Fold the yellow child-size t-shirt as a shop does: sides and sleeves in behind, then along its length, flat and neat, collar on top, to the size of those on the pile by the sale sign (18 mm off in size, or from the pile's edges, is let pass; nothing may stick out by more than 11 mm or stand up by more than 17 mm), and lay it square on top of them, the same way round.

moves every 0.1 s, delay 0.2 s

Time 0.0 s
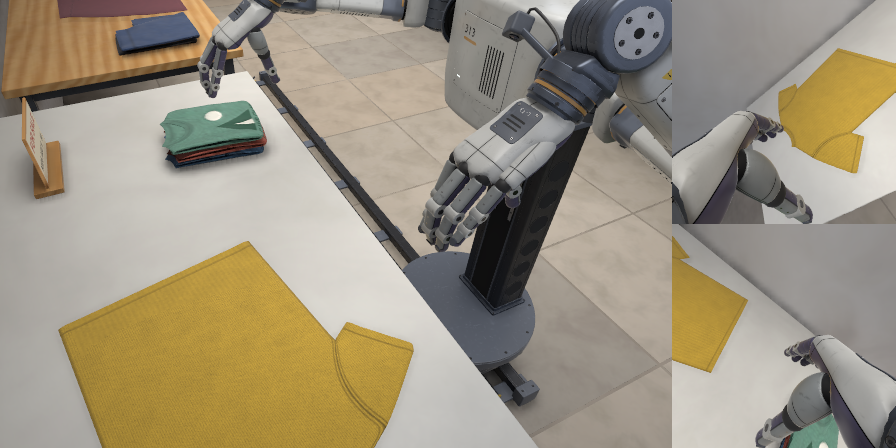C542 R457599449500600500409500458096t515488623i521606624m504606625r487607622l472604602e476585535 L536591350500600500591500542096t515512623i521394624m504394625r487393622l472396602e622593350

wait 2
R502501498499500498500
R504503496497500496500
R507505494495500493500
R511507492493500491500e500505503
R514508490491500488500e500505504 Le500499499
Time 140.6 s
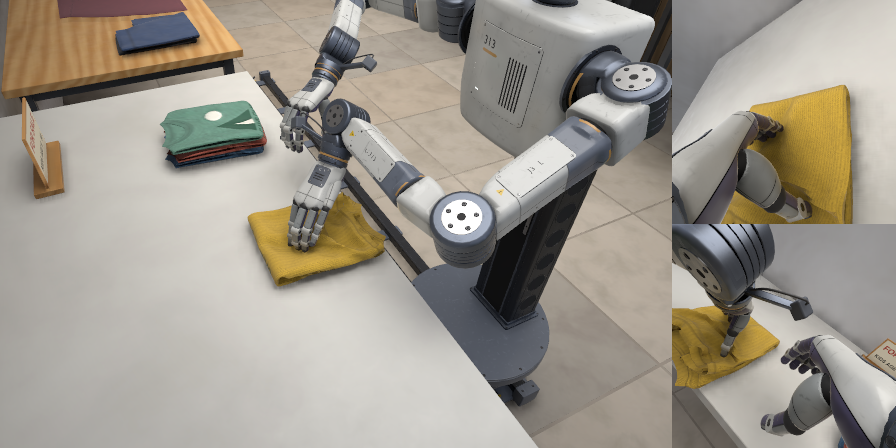C542 R485646474498594467434474430072t515503625i521590626m504591625r488591621l472593608e515598589 L486667429498600498553503585096t517508623i521394624m504394625r487393621l473397603e547628383

L505500502500499500500e499495498
hold
L500501500t499500500
L500501500m499501501
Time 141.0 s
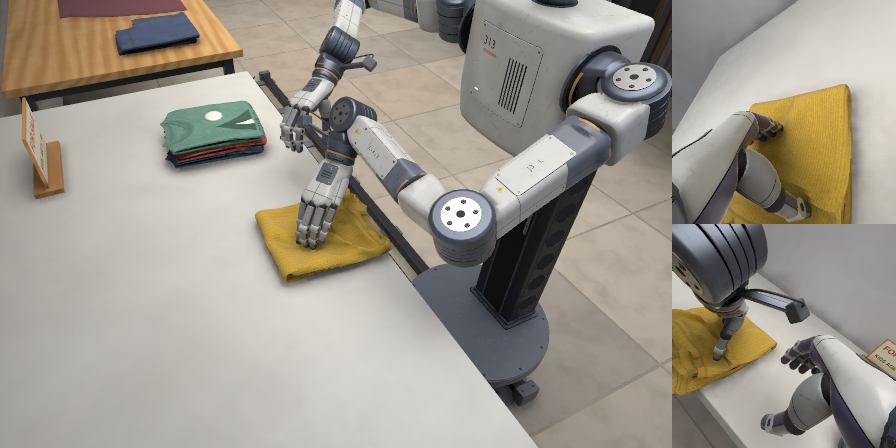C542 R485646474498594467434474430072t515503625i521590626m504591625r488591621l472593608e515598589 L489667430499600498552502585096t516508623i521394624m505393625r487393621l473397603e546627383

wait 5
Lm499501500
hold
R500499500 L500500500m499501499
R500495500e500493500 L500496500e500495500
R500488500e500486500 L500488500e500488500
R500480500e500480500 L500480500e500481500
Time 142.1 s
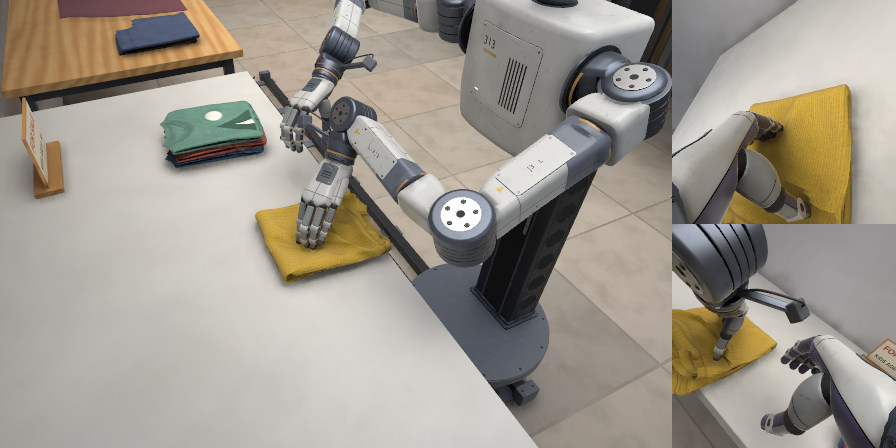C542 R485646474498594467434474430072t515503625i521590626m504591625r488591621l472593608e515597589 L489666430499600498552502585096t516508623i521394624m503394625r487393621l473397603e546626383

R500474500e500478500 L500474500t500503500m501499500e499477500
R500474500e500478500 L500474500t500504500e499477500
R500479500e500480500 L500478500e500479500
R500479500e500479500 L500479500e500479500
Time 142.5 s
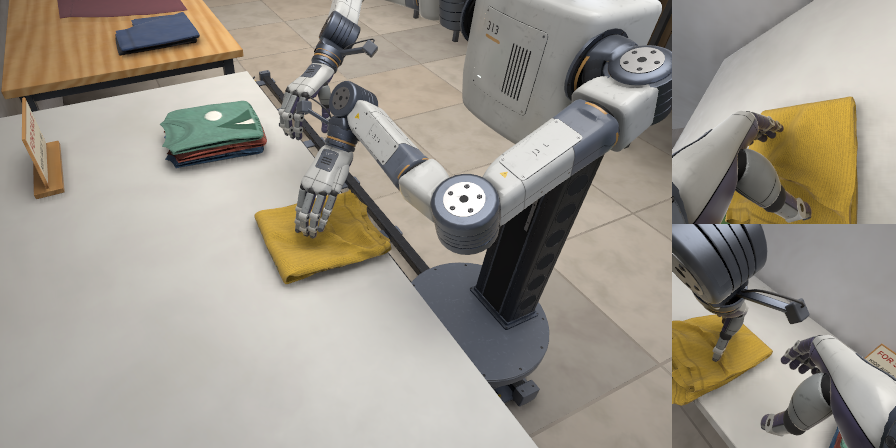C542 R485636474498594467434474429072t515503625i521590626m504591625r488591621l472593608e515589589 L489656430499600498552502585096t515511623i521394624m504394625r487393621l473397603e546617383

R500480500e500479500 L500480500e500479500
R500479500e500479500 L500480500e500480500
R500480500e500480500 L500480500e500480500
R500480500e500480500 L500480500e500480500
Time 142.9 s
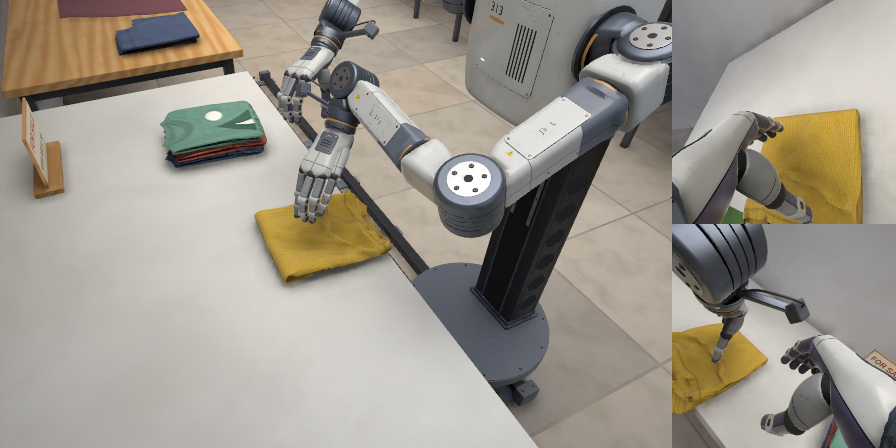C542 R485628474498594467434474429072t515503625i521590626m504591625r488591621l472593608e515582589 L489648430499600498552502585096t515512623i521394624m504394625r487393621l473397603e546611383

R500482500e500481500 L500482500e501481500
R500486500e500481500 L500486500e502482500
R500493500e499487499 L500493500e501489500
hold
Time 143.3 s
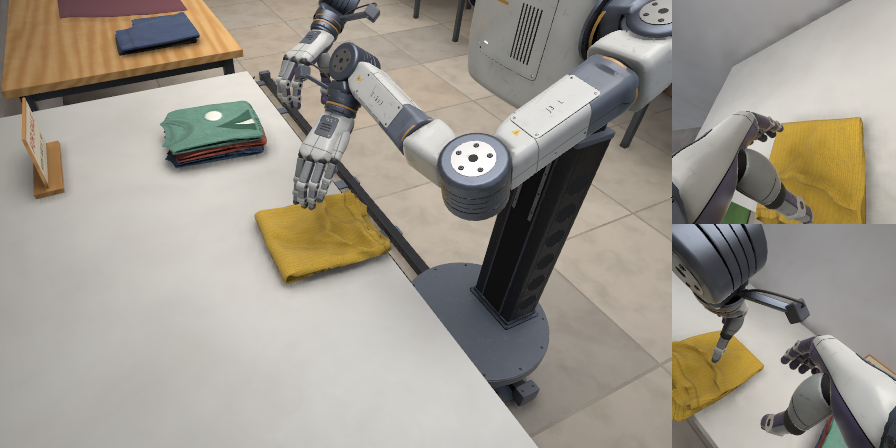C542 R485620474498594467434474430072t515503625i521590626m504591625r488591621l472593608e515574589 L489640430499600498552502585096t515512623i521394624m504394625r487393621l473397603e546602383

hold
hold
hold
hold
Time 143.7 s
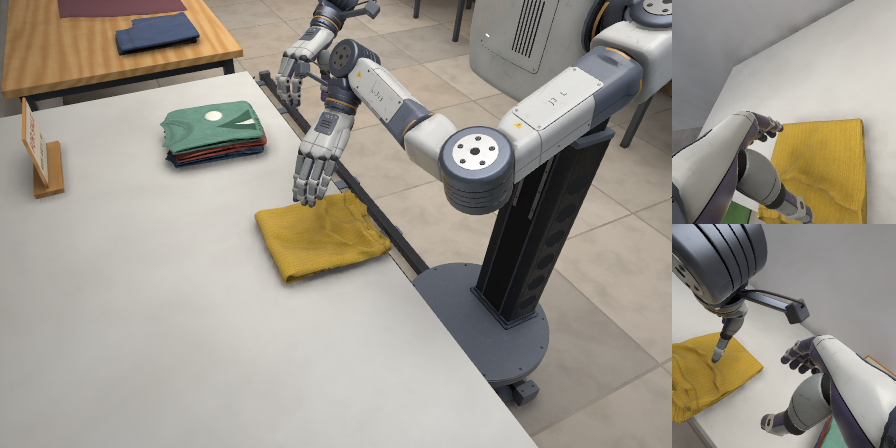C542 R485619474498594467434474429072t515503625i521590626m504591625r488591621l472593608e515570589 L489640430499600498552502585096t515512623i521394624m504394625r487393621l473397603e546600383

hold
hold
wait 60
R501504497500501499500t500501500i500499500m500497500r500497500l500498501 L503501495501502501500t500495501i500503501m500503500r500503500l500502501
R502507493501502498500t500511500i500489500m500489500r500489500l500489501 L507502491502505502500t500483501i500516501m500513500r500513500l500510505e508495483
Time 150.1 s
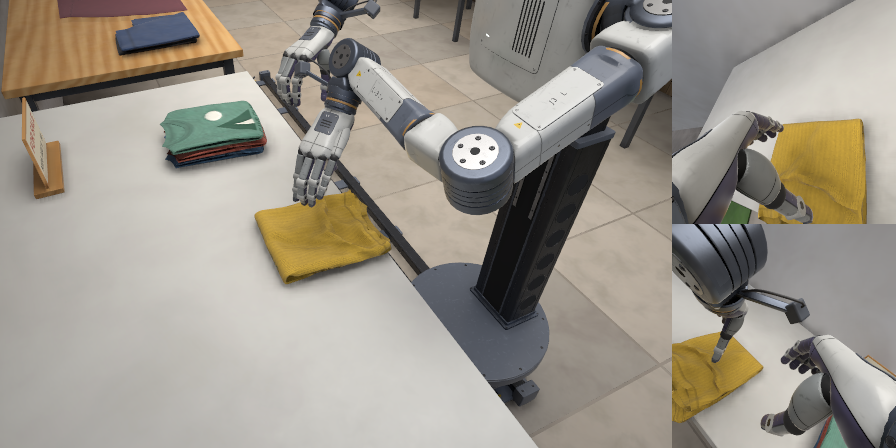C542 R485619474498594467434474430072t515503625i521590626m504591625r488591621l472593608e515570589 L489639430499600498552502585096t515512623i521394624m504394625r487393621l473397603e546600383

R502510490501503497500t500505500i500498500m500499500r500495500l500495501 L509503488502506502500i500516501l500510505e511491476
R502511488501504497500t500502500i500498500m500497500r500496500l500497500 L509503488502507503500t500487500i500512500m500513500r500512500l500511504e512491476
R502513489501504497500t500503500i500496500m500495500r500496500l500498500 L510504488503508503500t500487500i500511500m500513500r500513500l500511502
R503513489501504497500t500503500i500496500m500495500l500496500 L510504488503508503500t500493500i500511500m500512500r500513500l500507501
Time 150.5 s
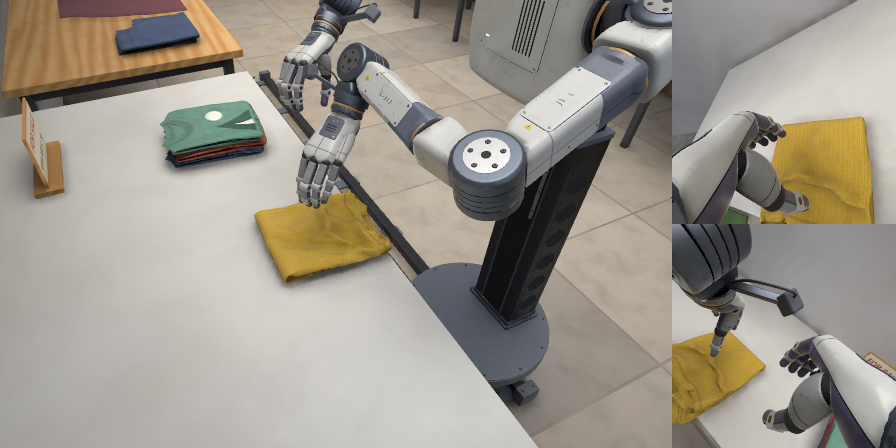C542 R485622471500595468431477432060t515510625i521585626m504585625r488584621l473585609e511572585 L491640427496600500558502582074t515497624i521409625m504406625r487405621l473407608e551597374

R503514488501505497500i500496500m500495500r500497500 L511505488503508503500t500493500i500505500m500505500r500505500l500505500
R503515486501505497500t500500499m500499500 L511506488503509503500i500503500m500505500r500505500l500503500
R503516485501505496500t501508499i500495499m500497500 L510507488503510504500t500495500i500502500m500501500
R503516485502505496500t500502500i500498500m500499500 L510507489504510504500t500499500i500502500m500503500r500503500
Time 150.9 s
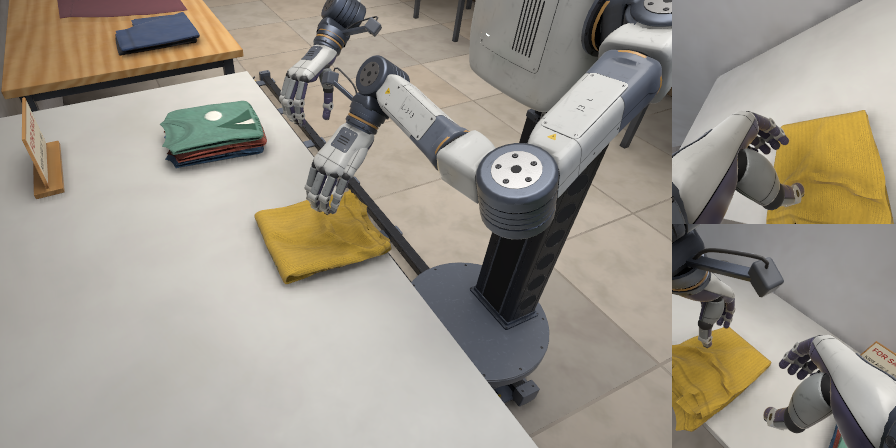C542 R487627467502595469426481435054t515512625i521581626m504581625r488580621l473582609e506575581 L495642423492600505566502575055t515488624i521419625m504418625r487417621l473416609e557597367

R503517486502505496500t500508500i500496500m500498500 L509507490504509504500t500493500i500505500
R503518485501505496500t500498500i500501500m500501500 L508507490504510504500t500501500i499500500
R504519484501505496500t500498500 L508508491504510504500i500499500
R504519483501505497500 L507509492503510504500
